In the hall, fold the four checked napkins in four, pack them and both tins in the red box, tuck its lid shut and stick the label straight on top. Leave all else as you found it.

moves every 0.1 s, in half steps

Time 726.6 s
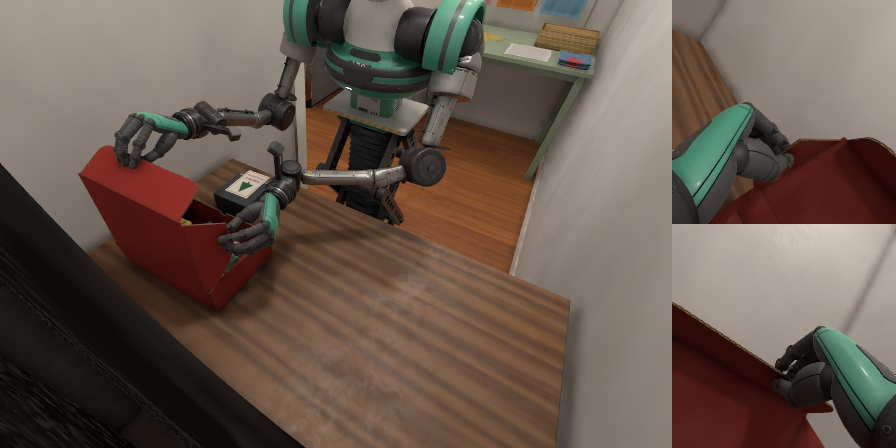C545 R406595382458545421480411460000t514537624i521549624m502549625r488549621l473549609e456628504 L450621359416510447447501585000t513460624i518448625m503447624r487447621l473450609e558621424

R499492498503500498500i497490495
Ri499487494
hold
Rt503522491i496490496m503491495r500497499
R501498502t500508497i496497498m501498499r500499500l500499500
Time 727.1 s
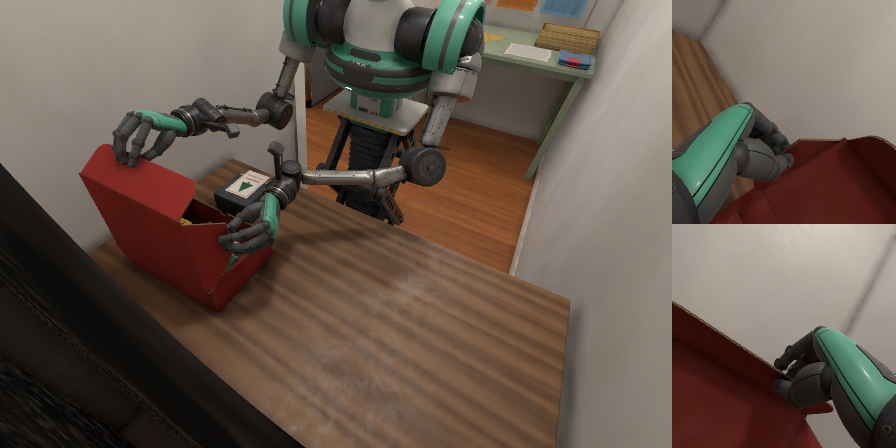C545 R406595382459545421480411459000t515537624i523549625m503549625r488549622l473549609e454628504 L450621359416510447447501585000t513460624i518448625m503447624r487447622l473450609e558621424

R502498503t499500500i498501500m499501500r500501500l499501500
R503496505t499499500i500502500m499502500r500502500l499502500
R504494509t500499500i500502500m499502500r500502500 Lt502472487m502507497
R510488518t500499500i500503500m499502500r500503500l500503500
R515484526t500496499i501506500m499507500r501504500l499507500e510508518
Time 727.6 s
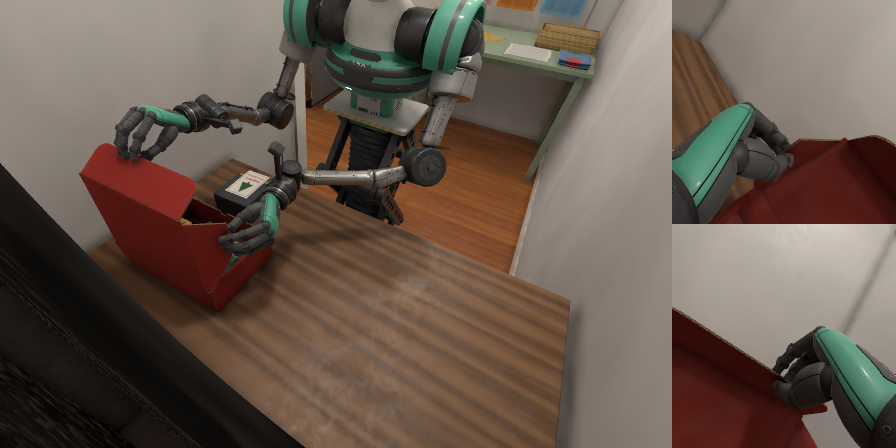C545 R408593385458545421479411460004t514534624i523553624m501553625r488553622l472553609e455628506 L450621359416510447447501585000t513460624i518448625m504447624r487447622l473450609e558621424

R517482532t501490500i500512501m500510500r499513500l500516500 Lm500508496
R514486531501500497500t501486500i500517501m501515500r500522502l500518500
R503498532501502484500t501486501i499517501m502518501r499516501l500517500
R490512531502504472500t500492500i498511500m502512500r500507499l500511500
R484520530502506464500t500498500m502507500r500504498l501506500 Lm502507497
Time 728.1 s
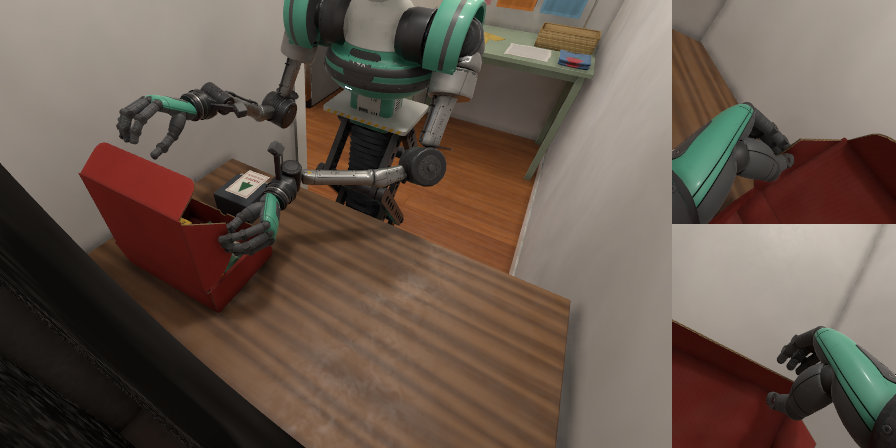C545 R409593394464552422467415459042t515518624i522574625m503574625r487572622l472576609e457630511 L450621359416510447447501585000t513460624i518448625m503448624r487447621l473450609e558621424

R483522531502506464500
R483522531502506464500
R481520532502506464500 Lm500508495
R481522532502506464500
R483520531501504466500
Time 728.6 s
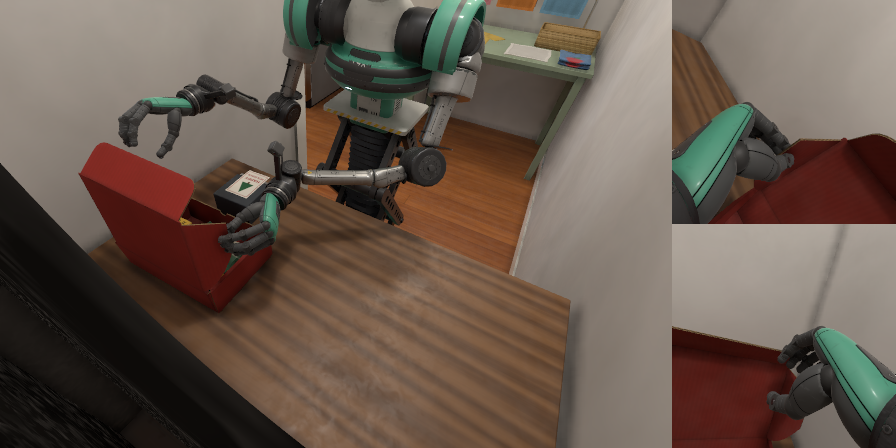C545 R404599402479562425439431460042t515518624i521575625m504576625r487576621l473578609e460631513 L450621359416510447447501585000t513460624i518449625m503448624r487447621l473450609e558621424

R480520524493508468500e503502512
R474522515485512471500e506502513 Lm501507497
R474522511481512472500e510504510
R474520511479512473500e513504508
R474520511479512473500e512504507
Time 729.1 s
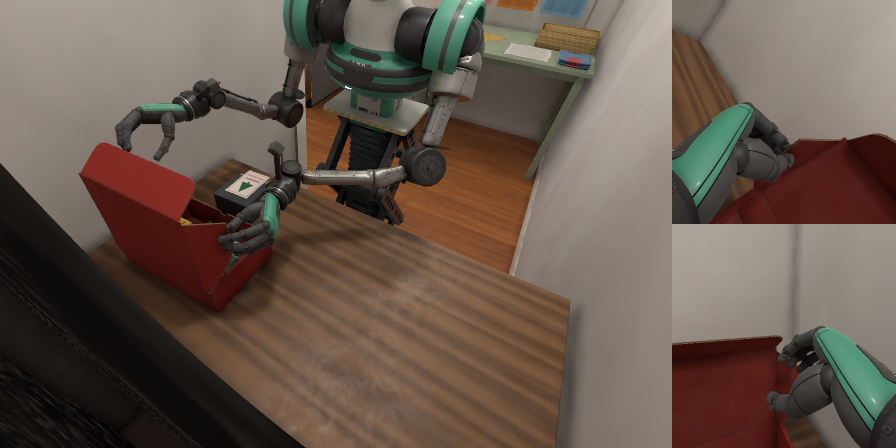C545 R398605406487555417419446476042t515518624i521575625m504576625r487576621l473578609e462632516 L450621359416510447447501585000t513460624i518448625m503448624r487447621l473450609e558621424

R474520511479514473500e512504504
R474520511477514474500e514504503
R475520510477514474500e514504500
R475520510479512473500e513504498
R475522510479512473500e512504497
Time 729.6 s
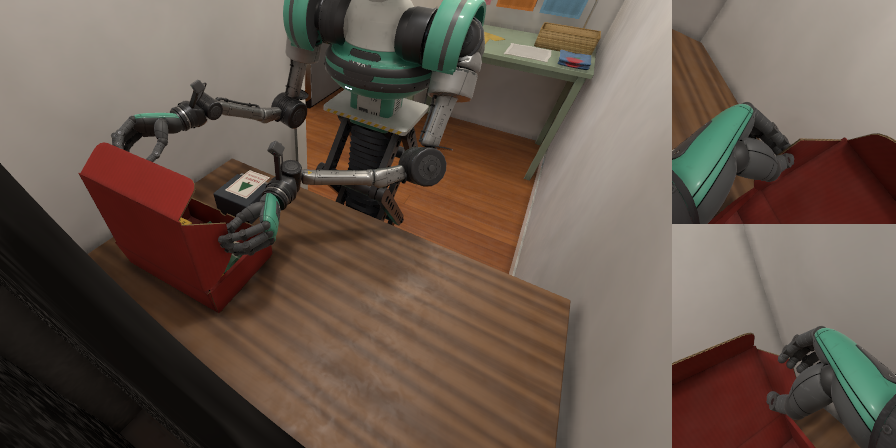C545 R391610408489541409406465496042t515518624i521575625m504576625r487576621l473578609e465633517 L450621359416510447447501585000t513460624i518448625m503448624r487447621l473450609e558621424

R475522510479514473500e512502497
R475522510479514473500e511502495
R474520511479512473500e510502493
R475520510480512475500e510502490
R473516499479516480500e513500477
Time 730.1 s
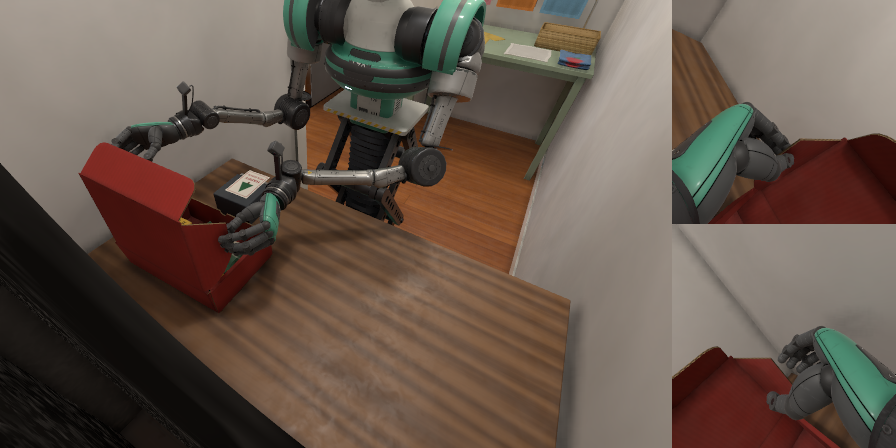C545 R384615411486526404401489512042t515518624i521575625m504576625r487576621l473578609e467633515 L450621359416510447447501585000t513460624i518448625m503448624r487447621l473450609e558621424

R470514492481518486500e518498463
R469514487480518489500e520496455
R473512485482518491500e519496453
R483508490e515496468
R495502496496504498500e507498485
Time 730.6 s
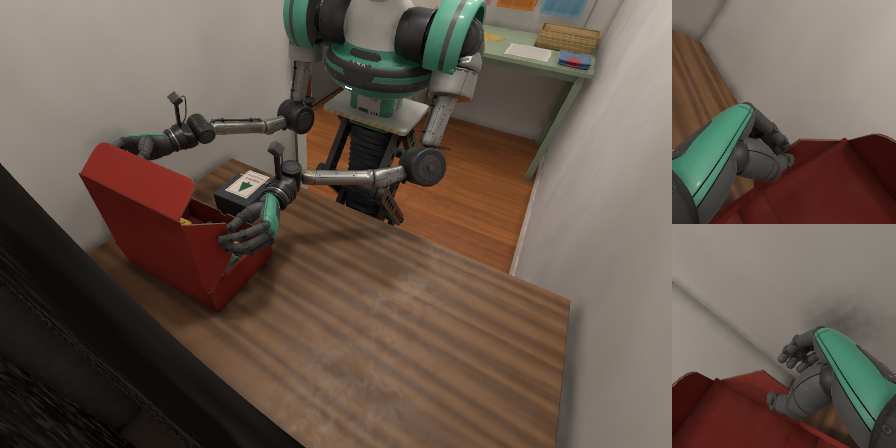C545 R378617408475514404403499525042t515518624i521575625m504576625r487576621l473578609e471633506 L450621359416510447447501585000t513460624i518449625m503448624r487447621l473450609e558621424

hold
hold
R497500488e489498495
R493502476e479494490
R490504468e475492488
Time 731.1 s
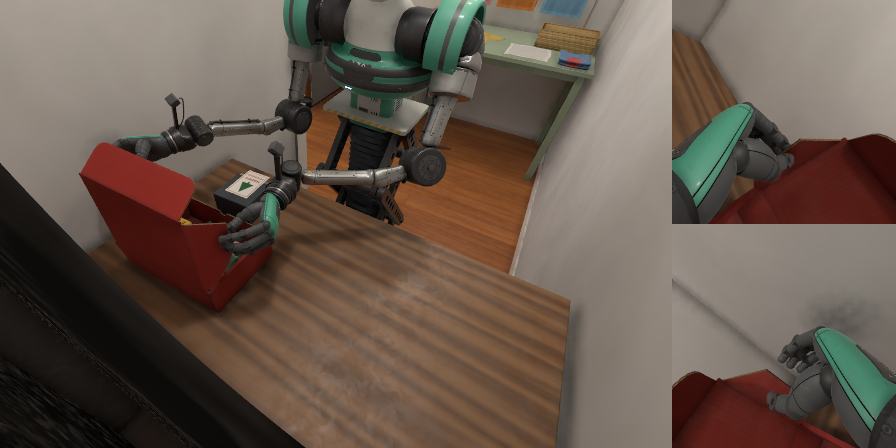C545 R377617405475514404403500525042t515518624i521575625m504576625r487576621l473578609e470632504 L450621359416510447447501585000t513460624i518448625m503448624r487447621l473450609e558621424

R490506471e477492487
R490504471e475492488
R491502472e477492487
R495502482e485494493
hold
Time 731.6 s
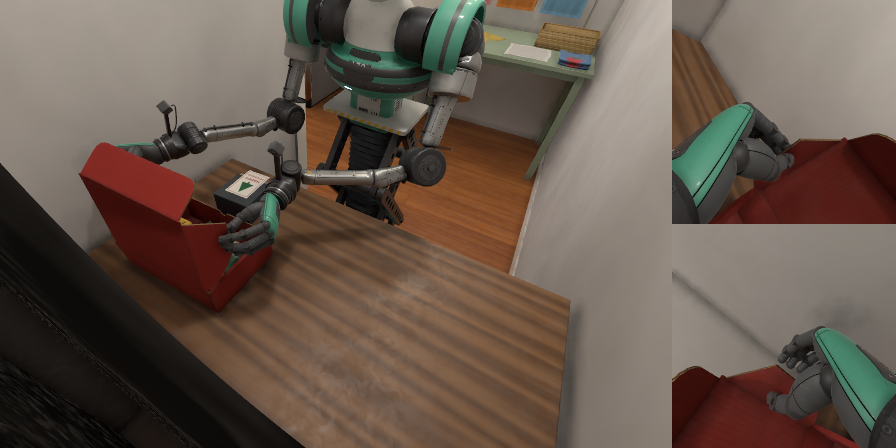C545 R374618398475514404403500525042t515518624i521575625m504576625r487576621l473578609e464630501 L450621359416510447447501585000t513460624i518448625m503448624r487447621l473450609e558621424

hold
hold
Rt500505500i500495500m500495500r500495500l500496500
hold
Rt500505500i500495500m500495500r500495500l500496500
Rt500504500i500495500m500495500r500495500l499496500 Lt502472487m501508496
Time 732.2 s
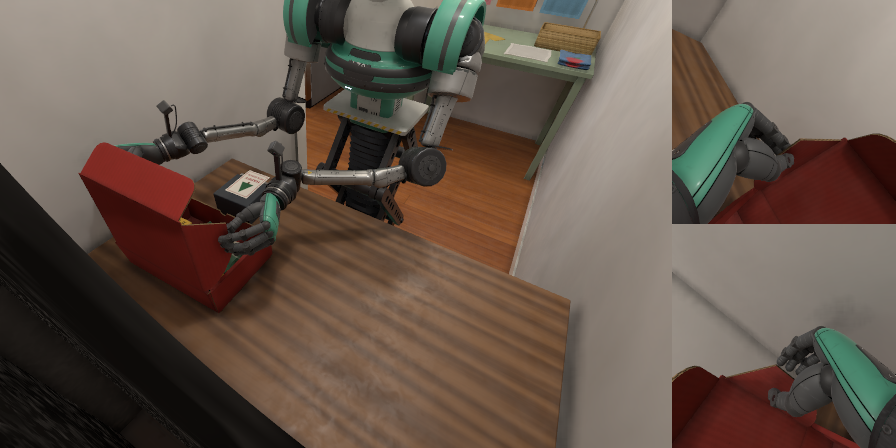C545 R375618398475514404403500525031t515524624i521570625m504570625r487570621l473573609e464630501 L450621359416510447447501585000t513460624i518448625m503448624r487447621l473450609e558621424

Rt500504500i500495500m500495500r500495500l499496500
Rt500504500i500495500m500495500r500495500l500495500
Rt500504500i500495500m500495500r500495500l500495500
Rt500504500i500495500m500495500r500495500l500495500
Rt500504500i500495500m500495500r500495500l500495500
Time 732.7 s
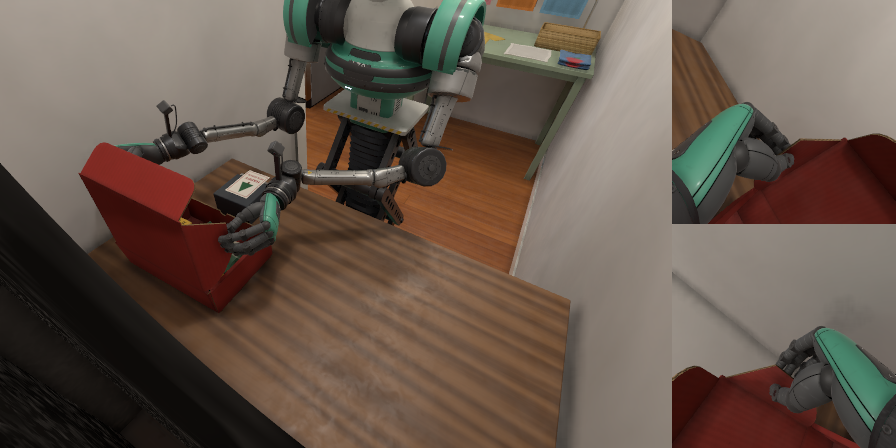C545 R375618398475514404403500525017t515530624i521561625m504562625r487562621l472565609e464630501 L450621359416510447447501585000t513460624i518449625m503448624r487447621l473450609e558621424

Rt500504500i500495500m500495500r500495500l500494500
Rt500504500i500495500m500495500r500495500l500494500
Rt500504500i500494500m500495500r500495500l500494500
Rt500505500i500494500m500495500r500495500l500494500
Rt500505500i500494500m500495500r500495500l500494500
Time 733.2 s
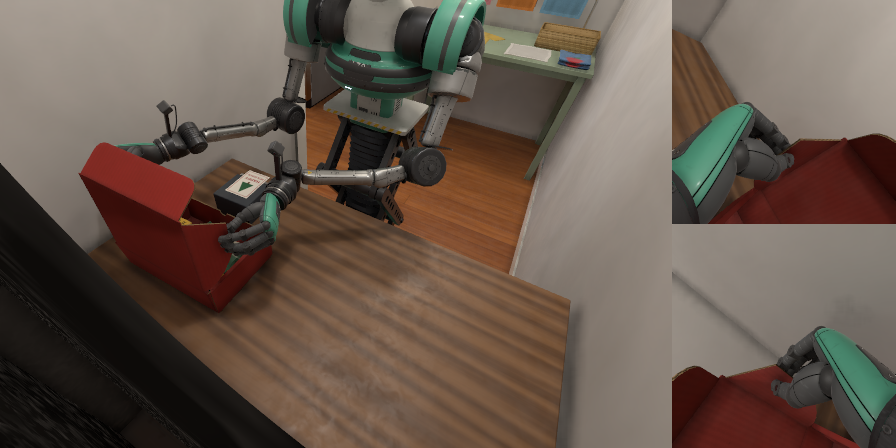C545 R375618398475514404403500525003t515535625i521553626m504554626r487555622l472556610e464630501 L450621359416510447447501585000t513460624i518449625m503448624r487447621l473450609e558621424

Rt500501500i500498500m500499500r501499500l500495500
Rt501512495i499494497m500498498r501497499l500495500
Rt503525489i498488494m500495496r501496498
Rt504532484i498484492m500492496r501495498
hold
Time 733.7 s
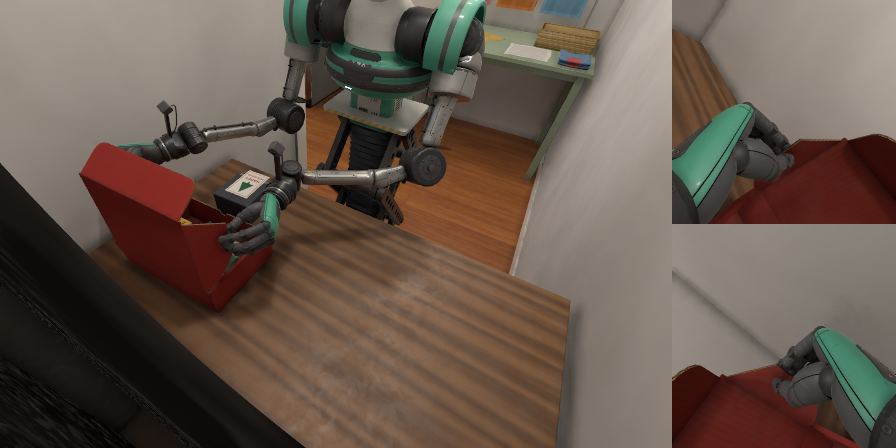C545 R375619398475514404403499525000t515538623i522550625m504552625r488554622l472551610e464630501 L450621359416510447447501585000t513461624i518449625m503448624r487448621l473450609e558621424

Rm501492496r501494498l501498499
hold
hold
R506498501r500494497l500499500 L498500504
R508500502499502498500e505502504 L495500506502498499500
R511500502e502502506 L494500509
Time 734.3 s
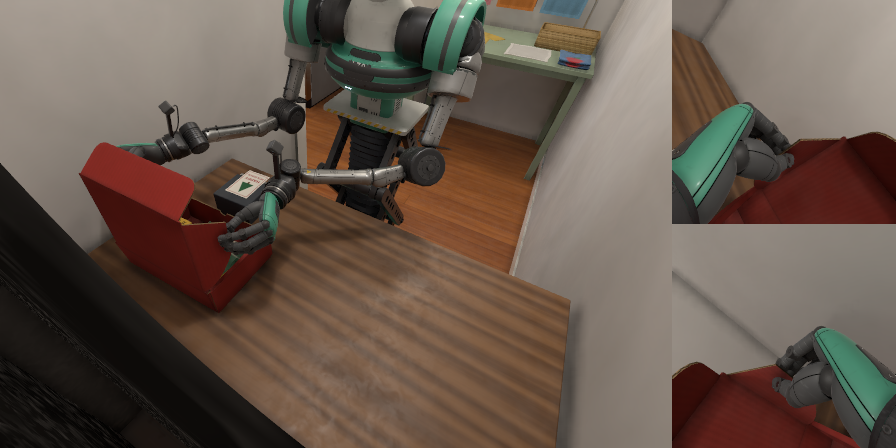C545 R376619399474514404403500526000t516538623i523550625m504552625r487553622l473549609e464630502 L449621360416511446446501584000t513460624i518449625m503448624r487448621l473450609e557621424

R513500501500502500500e503502508 L491498508502498499500
R513500501500502500500e505504507 L491498508
R513500501e503504505 L491498508502498499500
R513502501499502498500e505504507 L494498509
R513502501e503502508 L495500511
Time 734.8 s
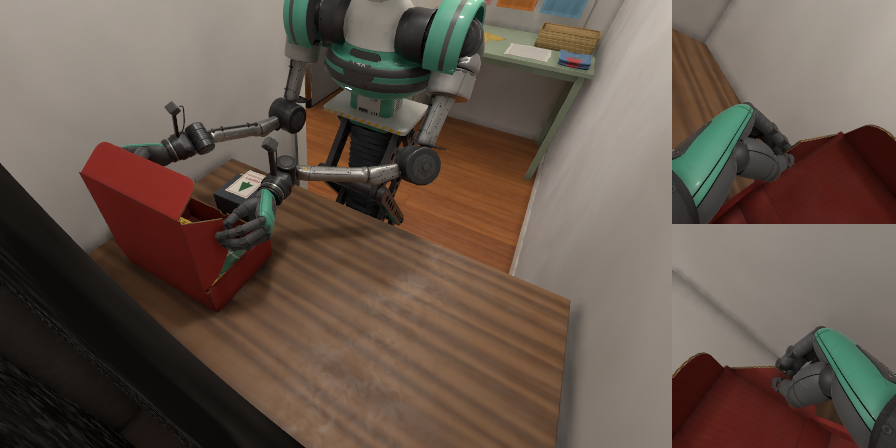C545 R379619399473514405404500528000t516539623i523550625m504551624r487552621l472549609e465631504 L448621362417512445445501583000t513461624i518448625m503448624r487448621l473450609e555621425

R514502503e504502509 L493502512502500499500
R514504503i496484492r501497499e504502509 L493502512502498499500
R516504501500502500500e501502509 L493502512502498499500
R516504501e500504510 L493502512
R514506503e501504512 L495504511501500497500
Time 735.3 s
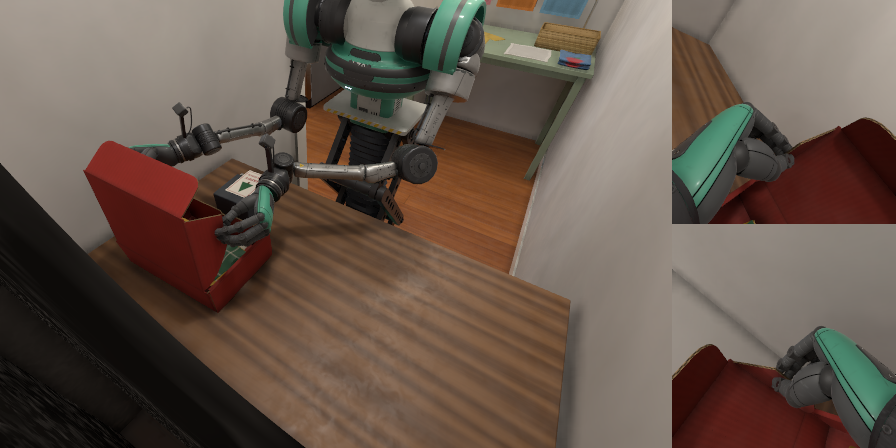C545 R382619399471514405404500529000t516539623i521551625m504551624r488551621l472549609e466631506 L446622365418513444443500582000t513461624i518449625m503448624r487449621l473450609e553621427

R512508504500500500500e501502512 L495506511
R512508504e500502514 L496506512502498499500
R513510505500502500500e500502514 L495508513
R515510504e499504516 L493508515503500498500
R514510503e497502514 L493508512
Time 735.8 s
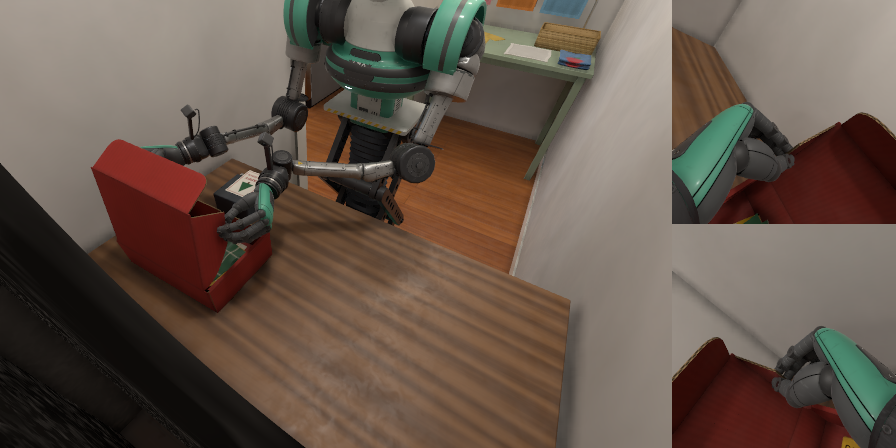C545 R386621401469513406405500531000t516538623i521551625m504551624r488550621l472549609e466632509 L446623368420515442441501581000t513461624i518448625m503448625r487450620l473450609e552622428

L493506507t503470486i502518492m501508495r501502499
R504506499
hold
Li501517492
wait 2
R503508501e493500507 L492504506502502499500
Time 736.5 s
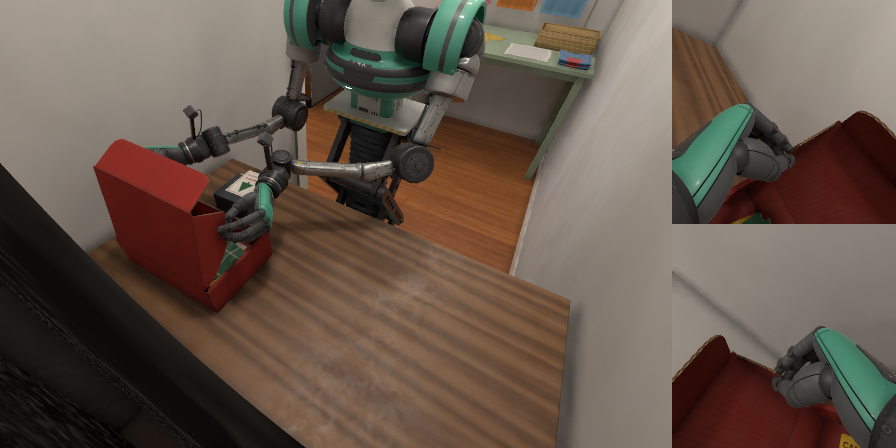C545 R386621401469513406405500531000t516538624i521551625m504551624r488550620l472549609e466632510 L446624368420515442441501581000t514461624i518448625m502448624r488450620l473450609e552622429

R504510502e490500514 L491506508503500498500
R505510504e487500516 L490508510
R505512504e488498518 L490508510503502498500
R506514505e488498518 L491510511
R508514504t502530485i498482491r499500500e489498520 L493512512
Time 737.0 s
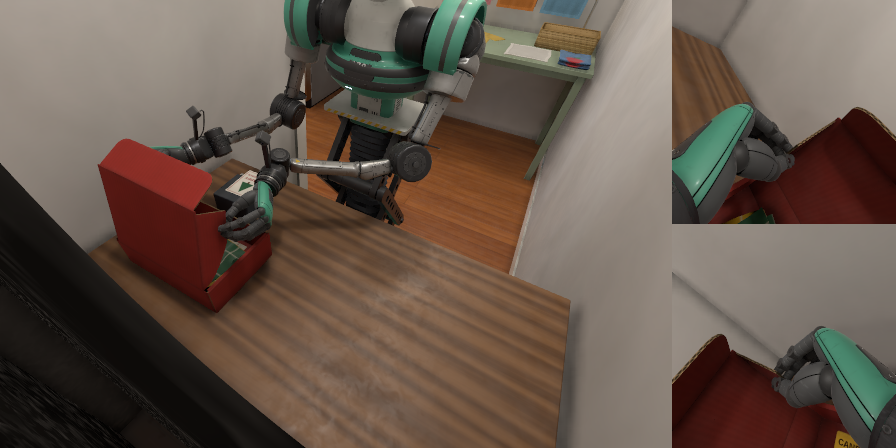C545 R387622403469513406405500531000t517538624i521551625m504551624r488550620l472549609e463632514 L446625370422516440440501580000t513461624i518448625m502447624r488450620l473450609e550622430

R506516505e489500520 L495514511i501518491r500501500
R506518505m500494497r500498499e491500518 L495514511
R507518507e497500517 L495512511i500517492
R506518505e502500513 L495510511i498513495
R506518505 L495510511
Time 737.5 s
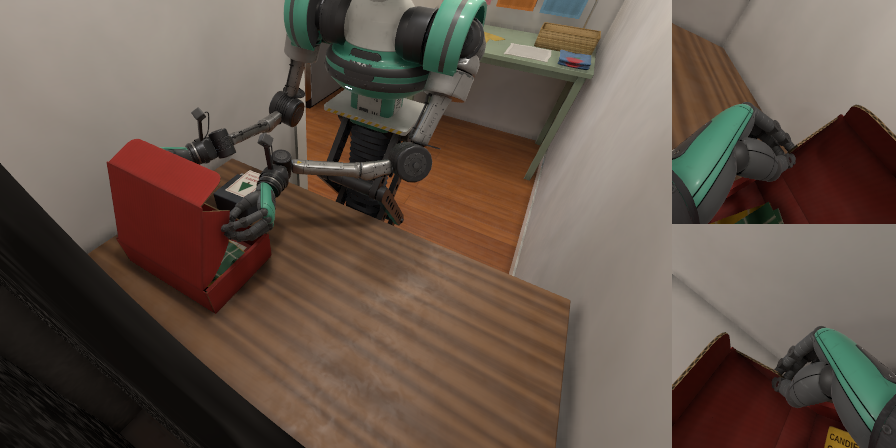C545 R389624405469513406405500531000t516538623i521551625m504551624r487549620l472549609e462632518 L447627373422517440439501580000t515461624i522447625m502447624r488450621l473450609e551623431

R506520505 L498512511i498515494
R506522505t501529486 L497512509i497513494
R505520504 L497512509i498515494m502509495
R505520504 L497512509i499516493
R505520504 L497512509
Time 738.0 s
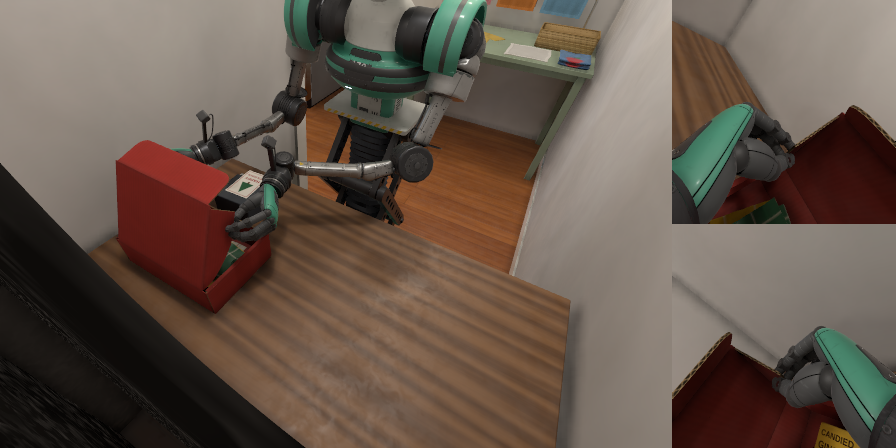C545 R390627408469513406405499531000t516539623i521552625m504551624r488549620l472549609e465633520 L448630375422516440439501580000t514461624i522446625m503447624r488450621l473450609e553624433

R503518501 L495508506t500472487i498514494r501502499
hold
hold
hold
R502516499 L493506505
R504520502 L495510506
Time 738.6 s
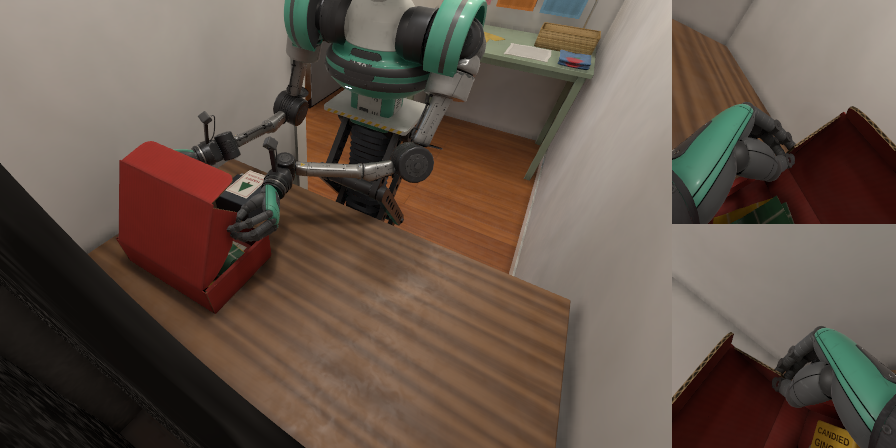C545 R391628409469513406405499531000t516539624i521552625m504551624r488549620l472549609e466633521 L449631375421516440440500580000t514461624i523447625m503447624r488451620l473450609e553625433

R504522502 L496512508502504496500
R504522502 L496512508t501471486
R504524502 L496514508
R502524503 L496514508
R501524502t500529486 L496514508502504496500
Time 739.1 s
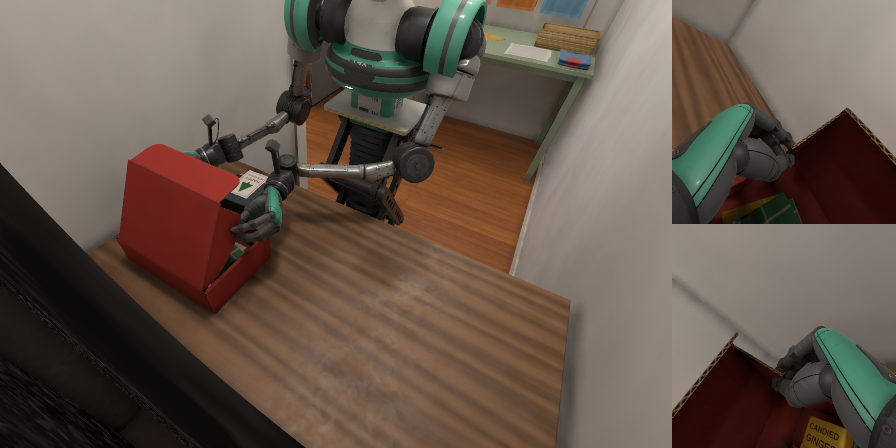C545 R392631411469512406405499531000t516539623i521552625m504551624r488549620l472549609e468633523 L450634377422517440439500580000t513461624i524447625m503447624r489452620l473450609e554626434

R503522501 L495512506t503471486
R503522501 L493512505
R503522501 L496512505e504500495
R503522501 L496512505503504498500
R503520501t499528487e496500508 L496510505
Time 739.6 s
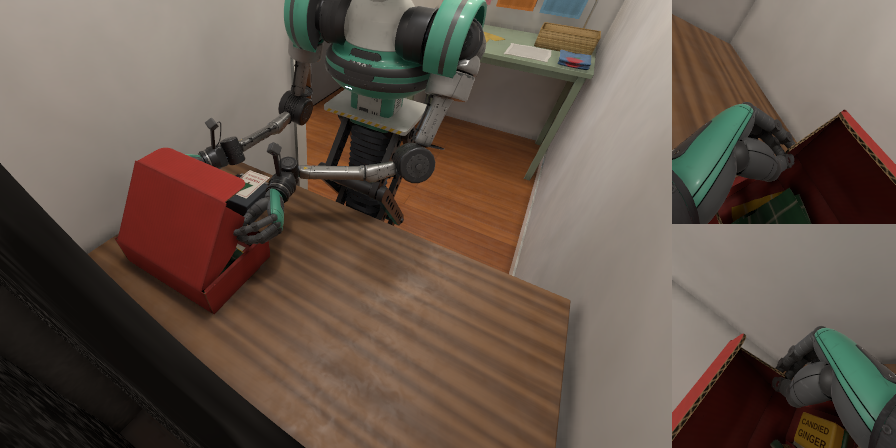C545 R392634412469512406405500531000t516539623i521552625m504551624r488548619l472549609e470634524 L450637379422519441440500580000t513461624i524447625m503447624r489452620l473450609e555626434

R503520501 L496510505
R503520501 L496510505502502496500t505471487i496515494
R502518499 L495508503
hold
Li497517492
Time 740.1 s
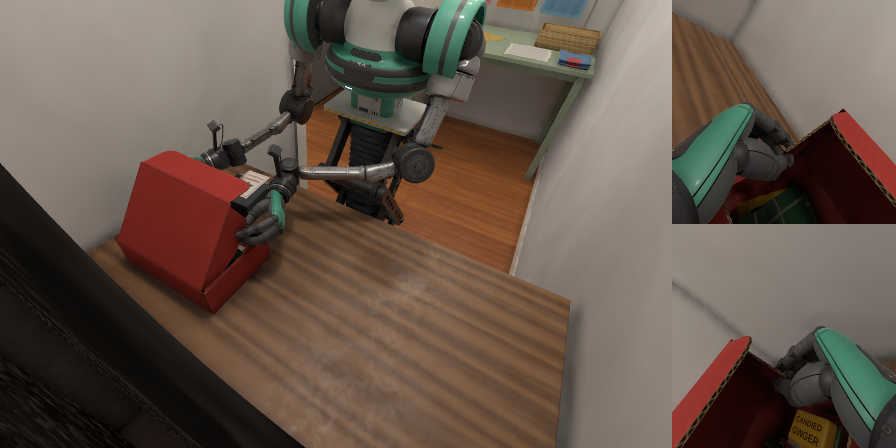C545 R393636414469513406405500531000t515539624i521552625m504552625r488548619l472549609e470634525 L451639379422520440439501580000t513460624i522446626m503447624r489452620l473450609e555626435

hold
Rt499521491i499485494m501495498 L494500499t506472487i499519492
R501504494t499507497i500495498m500498499
R503502498t500499500i500501500m500501500r500501500 Li502520491
R503500501t500499500r500502500l500502500
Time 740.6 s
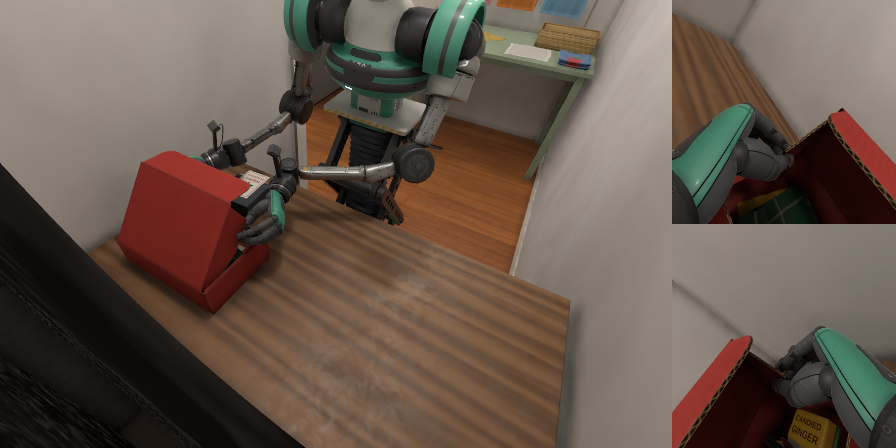C545 R393636414469513406405500531000t516538624i521554626m504553625r488548619l472549609e470634525 L450639379422520441439501580000t513460624i518446626m503447624r489452620l473450609e555626435

R503498505t500499500i500501500m500502500r500503500l500503500
R508496512503498501500t500498500i500501500m500502500r500503500l500503500 Lt504471486i498517492
R511496516502498503500t500494500i500506499m500507500r500508501l500507500
R511496519503498505500t499489500i500512499m500511499r500512501l499516501
R511496519503498505500t499485501i500518498m500513500r500516501l500519500
